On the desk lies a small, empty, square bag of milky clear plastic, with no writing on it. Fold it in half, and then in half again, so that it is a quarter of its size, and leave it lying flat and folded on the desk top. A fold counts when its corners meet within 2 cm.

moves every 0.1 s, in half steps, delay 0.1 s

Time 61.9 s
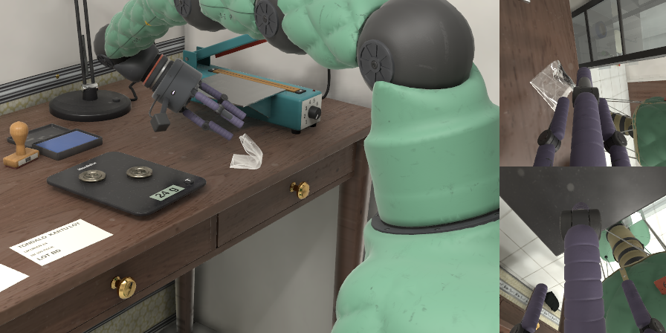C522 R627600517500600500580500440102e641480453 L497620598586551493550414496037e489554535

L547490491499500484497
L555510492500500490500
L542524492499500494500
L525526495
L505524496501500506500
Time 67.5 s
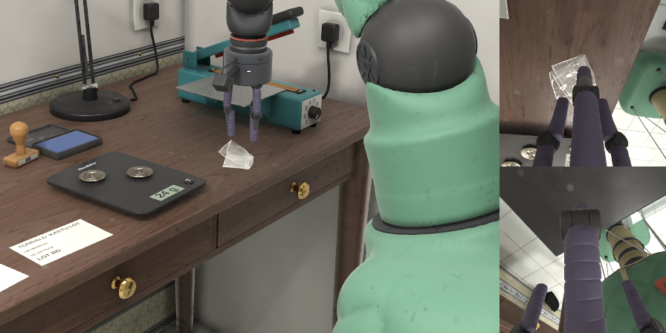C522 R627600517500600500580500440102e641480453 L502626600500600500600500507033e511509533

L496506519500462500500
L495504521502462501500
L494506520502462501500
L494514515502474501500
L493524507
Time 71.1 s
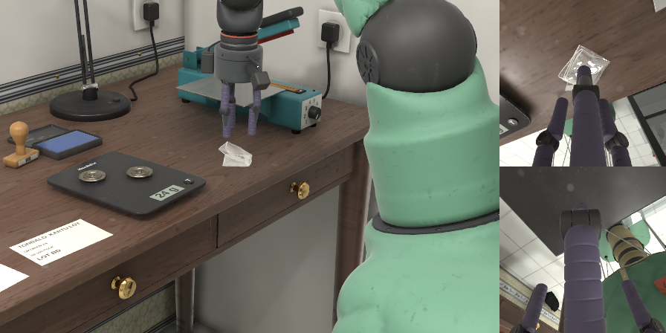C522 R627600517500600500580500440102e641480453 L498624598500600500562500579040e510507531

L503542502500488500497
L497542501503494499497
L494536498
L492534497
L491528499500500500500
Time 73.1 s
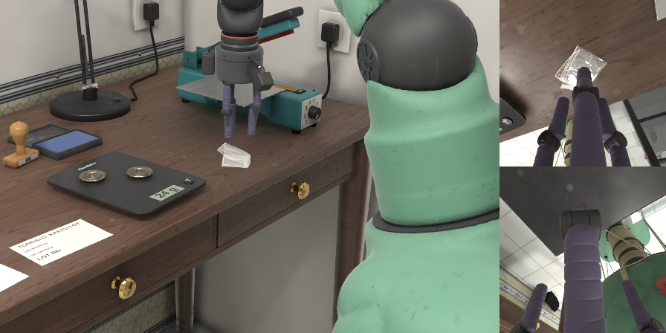C522 R627600517500600500580500440102e641480453 L498624599500600500557500582037e509507532

L499496497
hold
hold
hold
L494504488499500516494
L487510481497502529500
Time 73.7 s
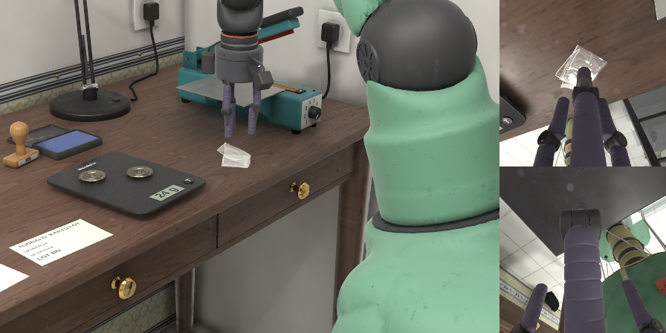C522 R627600517500600500580500440102e641480453 L498625598499600500557501582037e510507532

L482516473496504541500
L481516472496504544500
L479516474495504545500
L481516475496504544500
L485522483
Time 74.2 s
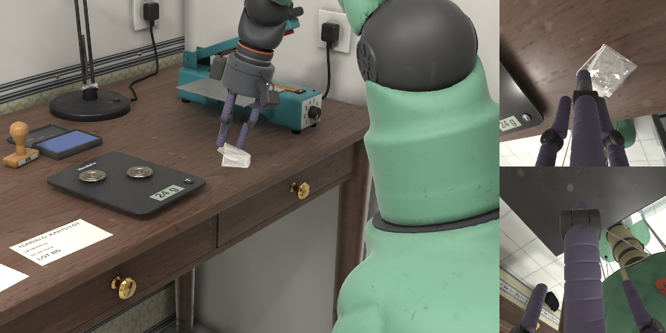C522 R627600517500600500580500440102e641480453 L494629593469595497556521580031e515508534

L492526490499502512500
L493526495499500487500
L491522496497500469500
L488518499498500457500
L491516499498500454500
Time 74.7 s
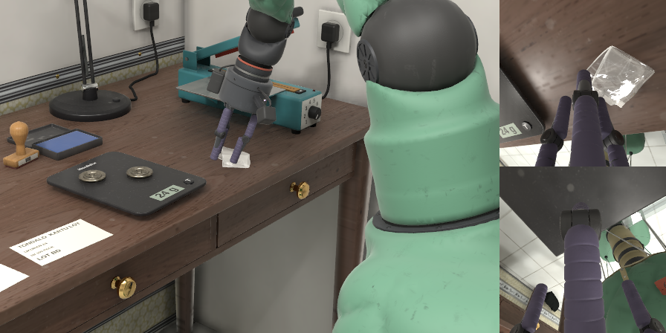C522 R627600517500600500580500440102e641480453 L492634592473596495557520579031e513511535

L493518500498500457500
L496516499501500464500
L498512499502500477500
L501504498501500488494
L504504498
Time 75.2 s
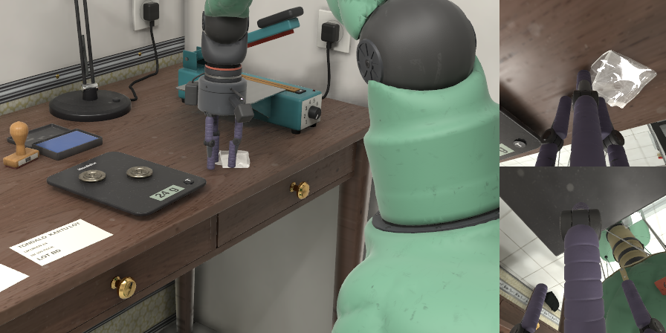C522 R627600517500600500580500440102e641480453 L491638593499600495561505579031e505515534

L506504495498500499490
L509504494
L510504492498500499493
L510504492
L509504494
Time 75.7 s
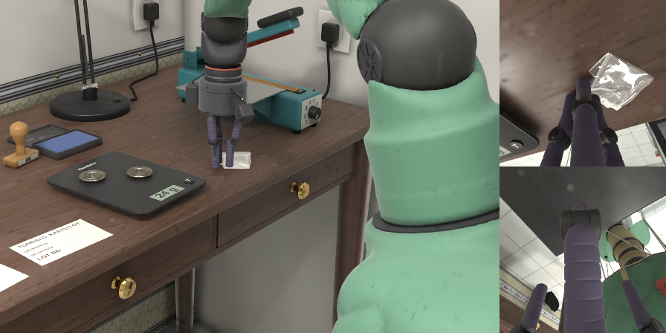C522 R627600517500600500580500440102e641480454 L492638593500600495561504580016e506515534

hold
hold
hold
L503504495498502506500
L502506497499502509496
L505506496498502510500
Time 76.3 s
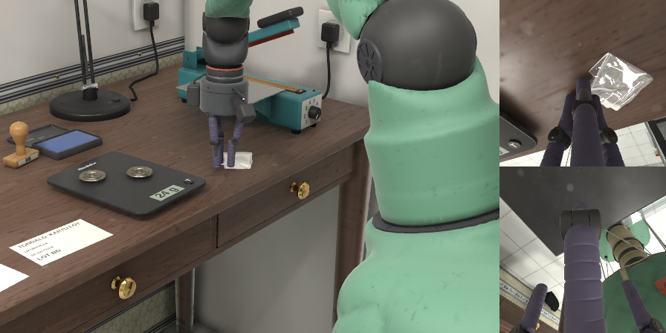C522 R627600517500600500580500440102e641480453 L492638593498600495561505579016e506515535

L506506495497500508493
L506506495495500507500
L506506495
hold
L505506493498500503500
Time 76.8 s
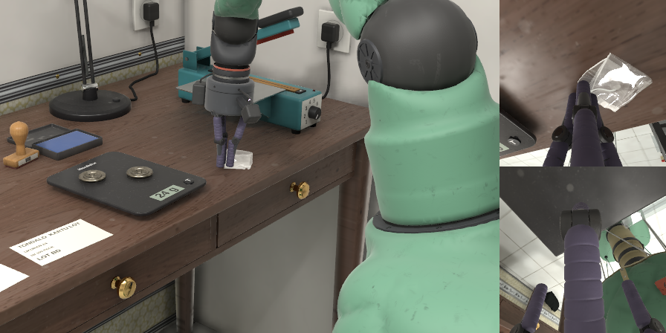C522 R627600517500600500580500440102e641480454 L493638593494600493561509579007e508515535

L505500493
L505490493
L503472495
L504452498500500500520
L514436505506496495500
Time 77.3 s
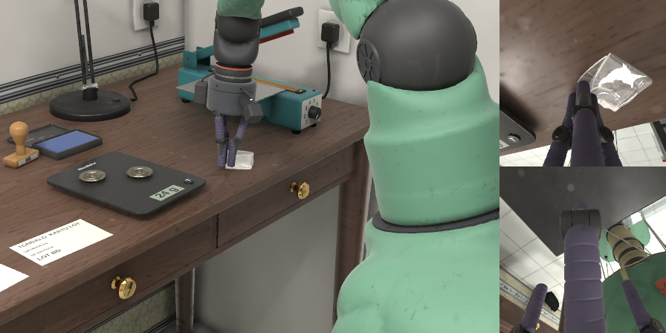C522 R627600517500600500580500440102e641480453 L493637592493599492561510579007e508514535

L528432509511490491531
L532440513514488490500
L531452512511490491500
L520470506507494493500
hold
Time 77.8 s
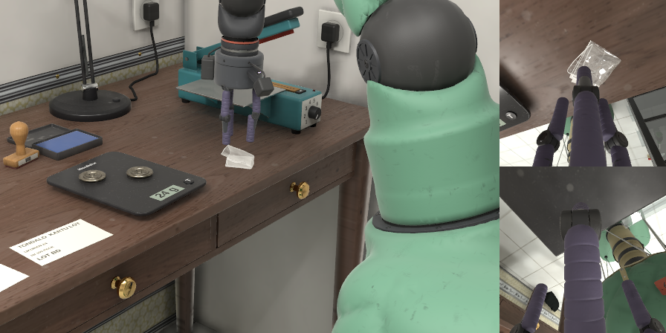C522 R627600517500600500580500440102e641480453 L499625595499600499556501583038e510504530

L503492499
hold
hold
L496506492500498514488
L489516488499494526500
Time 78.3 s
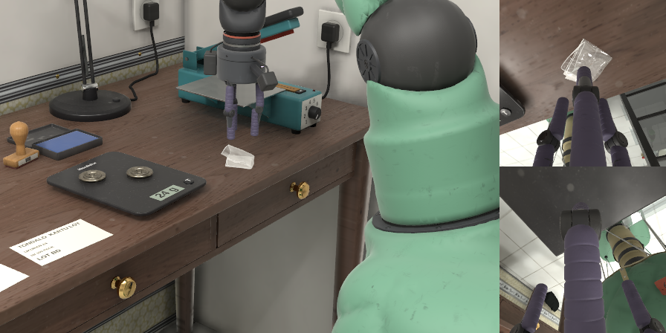C522 R627600517500600500580500440102e641480453 L499624595500600500555500583038e510504530

L487524484499492536500
L485524483499492540500
L485524483500492542500
L487524484500494539500
L491526489500494524500
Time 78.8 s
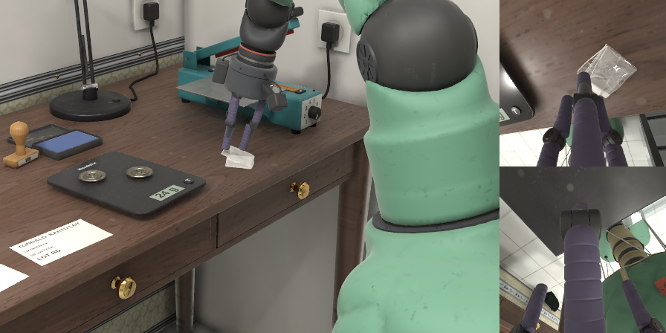C522 R627600517500600500580500440102e641480453 L496630592472596498548516586026e515507533

L495526494500498507500
L492526497499498484500
L491522496497500466500
L490520498496500456500
L493518500498500454500
